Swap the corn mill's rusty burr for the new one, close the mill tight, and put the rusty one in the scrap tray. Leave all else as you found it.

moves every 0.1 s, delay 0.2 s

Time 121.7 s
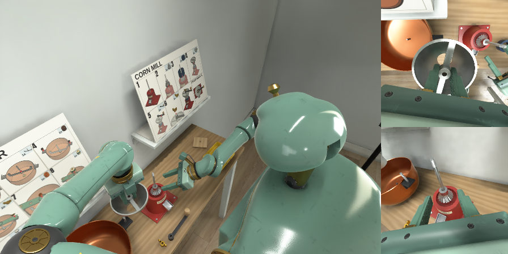C541 R476696389414551502502499600053e575651433 L449669355500600502575499566022e439597284

R516504522500500500506
R516506521
R516508519500500500503
R515512517
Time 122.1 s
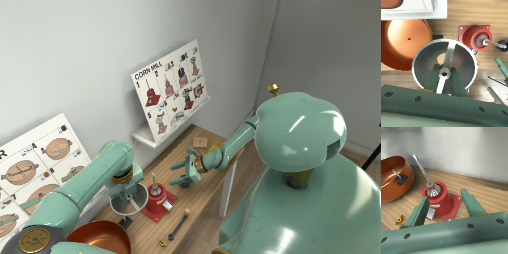C541 R483698398414551502502499600067e584648436 L449669355500600502575499566022e439597284

R512517515500500500503
R511519514
R511519514500500500504
R511520514
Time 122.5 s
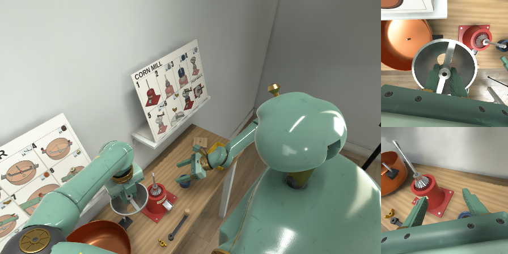C541 R488704405414551502502500600073e593648437 L449669355500600502575499566022e439597284

R510521515
R510521514
R509521512
R506523508
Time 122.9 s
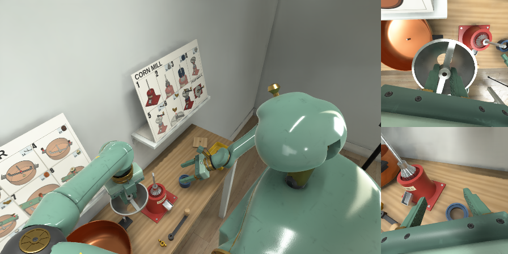C541 R493713412414551502502500600077e598652435 L449669355500600502575499566022e439597284

R502524504500500500505
R500523501
R500520500500500500497
R500517500
